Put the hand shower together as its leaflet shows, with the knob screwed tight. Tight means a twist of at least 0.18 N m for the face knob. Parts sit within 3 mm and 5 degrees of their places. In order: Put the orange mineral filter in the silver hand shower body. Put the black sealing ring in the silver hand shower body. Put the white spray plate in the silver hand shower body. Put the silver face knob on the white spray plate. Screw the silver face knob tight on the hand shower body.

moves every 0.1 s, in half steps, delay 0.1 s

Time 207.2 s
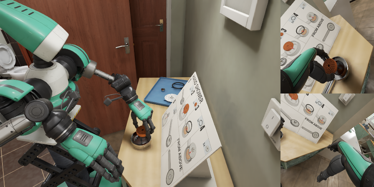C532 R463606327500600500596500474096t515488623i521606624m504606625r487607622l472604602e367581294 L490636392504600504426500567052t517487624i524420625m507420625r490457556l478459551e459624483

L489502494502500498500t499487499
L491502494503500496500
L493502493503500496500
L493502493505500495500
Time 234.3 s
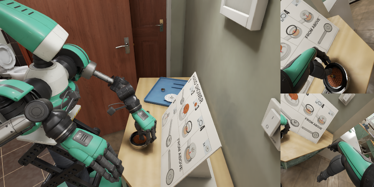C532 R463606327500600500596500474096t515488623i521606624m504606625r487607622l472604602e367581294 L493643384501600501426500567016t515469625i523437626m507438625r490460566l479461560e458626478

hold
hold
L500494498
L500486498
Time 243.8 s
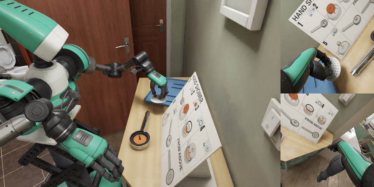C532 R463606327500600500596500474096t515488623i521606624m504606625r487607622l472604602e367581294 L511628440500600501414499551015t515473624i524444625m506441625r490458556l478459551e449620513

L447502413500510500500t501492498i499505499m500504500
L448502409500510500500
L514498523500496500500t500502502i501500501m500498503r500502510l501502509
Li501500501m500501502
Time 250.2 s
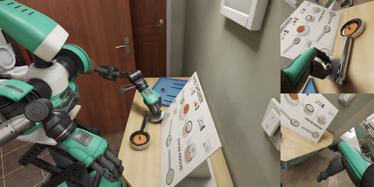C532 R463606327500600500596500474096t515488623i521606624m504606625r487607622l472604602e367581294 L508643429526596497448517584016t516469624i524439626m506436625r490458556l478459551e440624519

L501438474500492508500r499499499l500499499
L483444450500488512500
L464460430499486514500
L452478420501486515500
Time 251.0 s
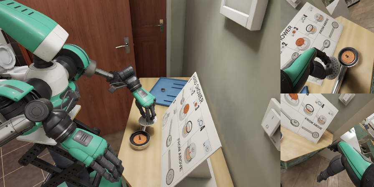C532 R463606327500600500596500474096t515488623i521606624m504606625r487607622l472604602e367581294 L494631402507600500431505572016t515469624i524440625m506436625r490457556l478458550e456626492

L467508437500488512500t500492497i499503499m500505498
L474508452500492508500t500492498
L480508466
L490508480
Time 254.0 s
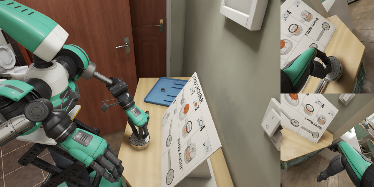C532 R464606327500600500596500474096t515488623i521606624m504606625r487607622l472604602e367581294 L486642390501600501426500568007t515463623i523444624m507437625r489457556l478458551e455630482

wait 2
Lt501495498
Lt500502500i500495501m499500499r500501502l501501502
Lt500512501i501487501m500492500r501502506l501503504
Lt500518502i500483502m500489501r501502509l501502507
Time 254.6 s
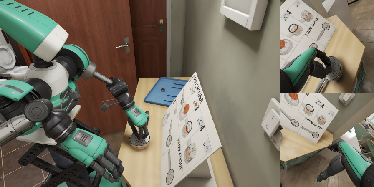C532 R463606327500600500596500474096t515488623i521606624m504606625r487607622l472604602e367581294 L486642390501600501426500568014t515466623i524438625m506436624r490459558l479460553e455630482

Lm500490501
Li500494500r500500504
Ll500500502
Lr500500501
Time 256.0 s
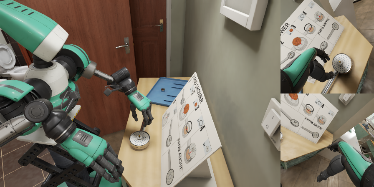C532 R463606327500600500596500474096t515488623i521606624m504606625r487607622l472604602e367581294 L492629404500600500421500562040t515481625i524426625m506426625r490460566l479461560e457626490

L538494599502490500500
L536500598500488500500
L534504600500490500500
L532502600500490500500
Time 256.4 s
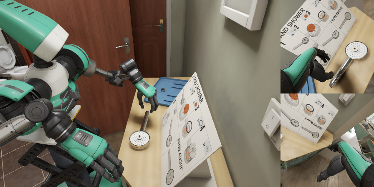C532 R463606327500600500596500474096t515488623i521606624m504606625r487607622l472604602e367581294 L500628426501600500417500556040t515481625i524426625m506426625r490460566l479461560e451625505

L532500598502488500500
L533498596502488500500
L532498598502490500500
L534498600500490500500
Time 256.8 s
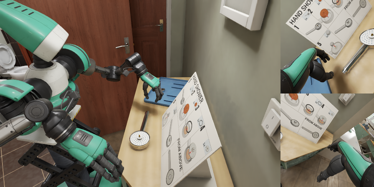C532 R463606327500600500596500474096t515488623i521606624m504606625r487607622l472604602e367581294 L507628446500600501413500549040t515481625i524426625m506426625r490460566l479461560e443622518

L536498602500488500500
L534500600500488500500
L535502596500490500500
L537506597500490500500
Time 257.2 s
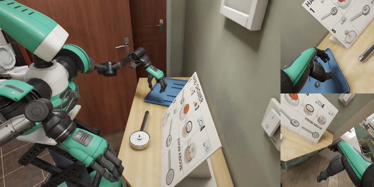C532 R463606327500600500596500474096t515488623i521606624m504606625r487607622l472604602e367581294 L514628467500600500409500542040t515481625i524426625m506426625r490460566l479461560e436618527

L539510597502488500500
L534520598502488500500
L531528593500490498500
L524540578500492498500
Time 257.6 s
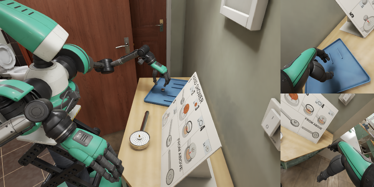C532 R463606327500600500596500474096t515488623i521606624m504606625r487607622l472604602e367581294 L522632488500600501406500535040t515481625i524426625m506426625r490460566l479461560e430615532

L518546556502492500500
L510542532502494500500
L504532513500496498500
L499520504
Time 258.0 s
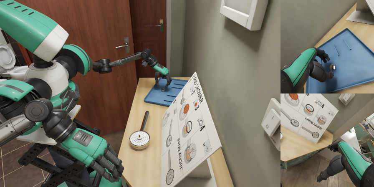C532 R464606327500600500596500474096t515488623i521606624m504606625r487607622l472604602e367581294 L525641496500600501405500531040t515481625i524426625m506426625r490460566l479461560e427616533

L498512502500498500500
hold
hold
hold
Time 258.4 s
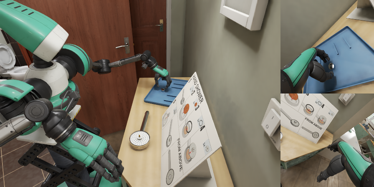C532 R463606327500600500596500474096t515488623i521606624m504606625r487607622l472604602e367581294 L524643496500600501405500530040t515481625i524426625m506426625r490460566l479461560e426617533

L500506498
L503514496
L502520498
L502522498
L500520500
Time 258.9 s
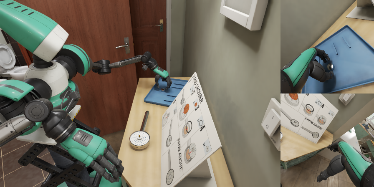C532 R463606327500600500596500474096t515488623i521606624m504606625r487607622l472604602e367581294 L525646496500600501405500530040t515481625i524426625m506426625r490460566l479461560e426618532

L500516500
L502508500
L502502498
hold
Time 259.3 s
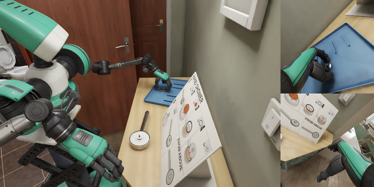C532 R463606327500600500596500474096t515488623i521606624m504606625r487607622l472604602e367581294 L525649496500600501405500530040t515481625i524426625m506426625r490460566l479461560e426619532

hold
hold
Lt500494500i500504500m500505500
hold
Lt500495500i500504500m500505500
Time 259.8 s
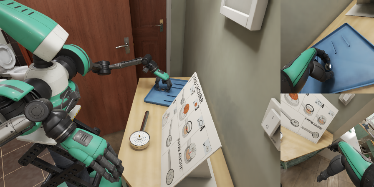C532 R463606327500600500596500474096t515488623i521606624m504606625r487607622l472604602e367581294 L525649495500600501405500530032t515477625i524429625m506429625r490460566l479461560e426619532

Lt500495500i500504500m500505500
Lt500496500i500504500m500505500
Lt500495500i500504500m500505500
Lt499500500i500504501m500501500
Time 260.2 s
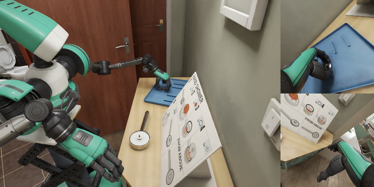C532 R463606327500600500596500474096t515488623i521606624m504606625r487607622l472604602e367581294 L525649496500600501405500530024t516473625i524434625m506434626r490460566l479461560e426619532

Li500504500
Li500506500m500500499
Li500507499
Lt501493498i499502499m500503499
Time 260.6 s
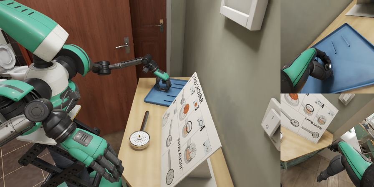C532 R463606327500600500596500474096t515488623i521606624m504606625r487607622l472604602e367581294 L525649496500600501405500530023t514474625i524439626m506434625r490460566l479461560e426619532

Lt502488497i499501499m500505499r500500497l500500497
Lt501491498m500504499
Lt500492498i500502499m500505498r500500497l501500497
L500490500t500491498i499504499m500506498r500500497l501499498
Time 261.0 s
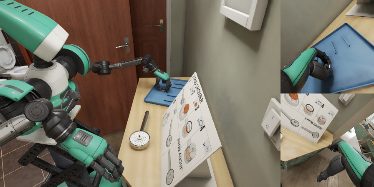C532 R463606327500600500596500474096t515488623i521606624m504606625r487607622l472604602e367581294 L525649496500600501405500530020t516471624i524438625m506434625r491460563l479461557e426619532

L500472500t500490498l501499498
L497450493500502500500m500506498r499500497l500500498
L492432478500506500500i500503499l500500498
L484432456500508500500r500499497l500500498
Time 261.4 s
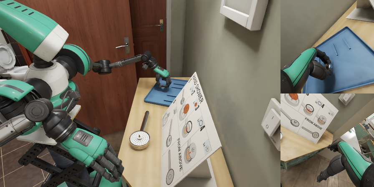C532 R463606327500600500596500474096t515488623i521606624m504606625r487607622l472604602e367581294 L524639494500600501405500532019t515471624i523439625m506434625r490460560l479460554e428617532

L474446434500510500500
L467462416500510500500m500507497r500499498l500499498
L467474406500510500500t500488497i499504499
L468484402500512502500t500487496i499505499m499508497r499499498
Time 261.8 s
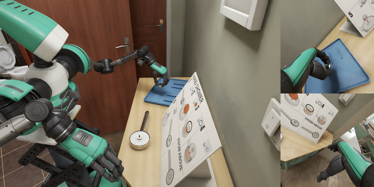C532 R463606327500600500596500474096t515488623i521606624m504606625r487607622l472604602e367581294 L518630477501600501408500538019t515471624i524439625m507434625r490459557l478459552e433617530

L466490400500512502500t500486496l500499499
L466496402500510500500t501486496r500499499
L468500402498510500500m500509497
L467500404498512500500r500499500
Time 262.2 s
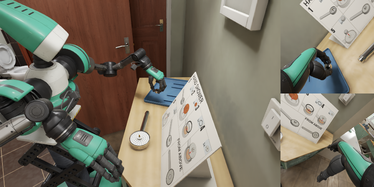C532 R463606327500600500596500474096t515488623i521606624m504606625r487607622l472604602e367581294 L511629456500600501411500545019t515470624i524439625m506434625r490458556l478458551e439620523

L465498404500512500500
L465498406500510500500t500491498i500503499m500507498
L467498404498510500500
L467500404498512500500
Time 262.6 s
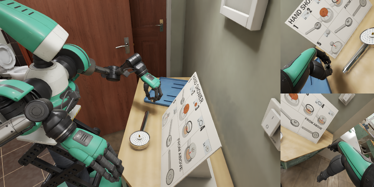C532 R463606327500600500596500474096t515488623i521606624m504606625r487607622l472604602e367581294 L504629436501600501415500552019t515471624i524439625m506434625r490457556l478458551e447624512

L465500404500512500500i499502499
L463502403500510502500
L463504403498510500500
L463506403498512500500
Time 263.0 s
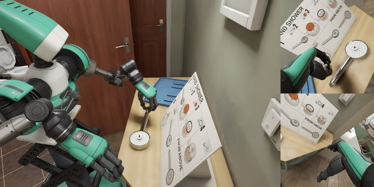C532 R463606327500600500596500474096t515488623i521606624m504606625r487607622l472604602e367581294 L496630416500600501419500559019t515471624i524439625m506434625r490457556l478458551e453626498

L464506402500512500500
L469506409500510500500
L473508419500508500500
L479512439498506500500t500488497i500503499m500508497
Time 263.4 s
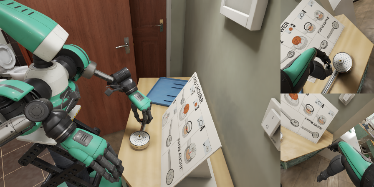C532 R463606327500600500596500474096t515488623i521606624m504606625r487607622l472604602e367581294 L489632396500600501424499565019t515471624i524439625m506434625r490457556l478458551e457627483

L484518458498506500500t500490497i500502499m500507497
L490518476
L496514489
L499508496t500491498i499502500
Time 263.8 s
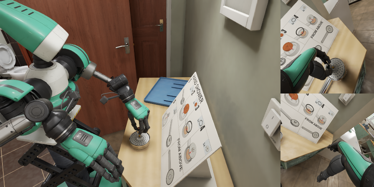C532 R463606327500600500596500474096t515488623i521606624m504606625r487607622l472604602e367581294 L487635390500600501426500567019t515471624i524439625m506434625r490457556l478458551e457628480

hold
hold
hold
L500500500
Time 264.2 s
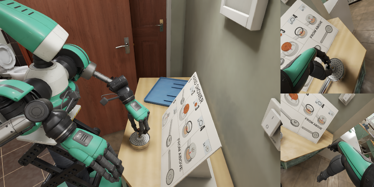C532 R463606327500600500596500474096t515488623i521606624m504606625r487607622l472604602e367581294 L487635390500600501426500567020t515471624i523439625m506435625r490457556l478458551e457628480

L496504499
L494506499
L494508499
L498508500
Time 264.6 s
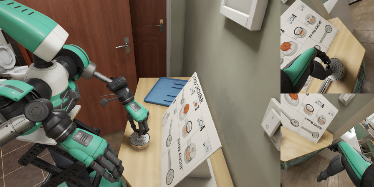C532 R463606327500600500596500474096t515488623i521606624m504606625r487607622l472604602e367581294 L486637390500600500426500567019t515471624i523439625m506435625r490457556l478458551e456629480

L500508498
L500510498
L500510500
L500510502
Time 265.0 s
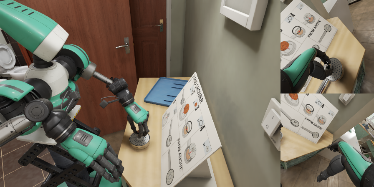C532 R463606327500600500596500474096t515488623i521606624m504606625r487607622l472604602e367581294 L486639389500600501426500567019t515471624i523439625m506435625r490457556l478458551e455630480

L500510500
L500510500
L500508500
L500506500
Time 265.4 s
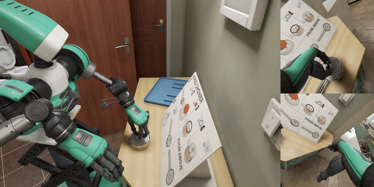C532 R463606327500600500596500474096t515488623i521606624m504606625r487607622l472604602e367581294 L486641389500600500426500567019t515471624i523439625m506435625r490457556l478458551e455630481

hold
Lt499489497m500507497
L500500500t500487496i500503499m500508497
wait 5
Lt499489498i500501500
Ri501500500r500494501l500499500
Ri502500500m501500500r500467498l502482507
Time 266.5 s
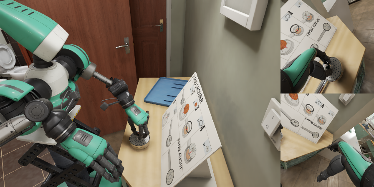C532 R463606327500600500596500474096t515488623i521606624m504606625r487605622l472604602e367581294 L486641389500600500426500567019t515471625i524439625m506435624r490457556l478458551e455630481

Rm502500500r502439474l505451500 L500500500t500489497
Ri502500500r502446453l507438474
Rr504472453l505458452
Rl503486463
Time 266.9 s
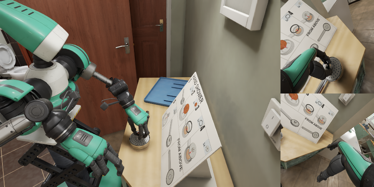C532 R463606327500600500596500474096t515488623i524605624m506606625r490540578l478538578e367581294 L486641389500600501426500567019t515471624i524439625m506435625r490457556l478458551e455630481

Rr500499492l500502484
Rr500500498l500502496
Rt500505501i500492501m500495500r500501496l501501496 Lt500494499m500504499
Rt500510501i500486501m500489500 Lt500499500i500501500m500501500
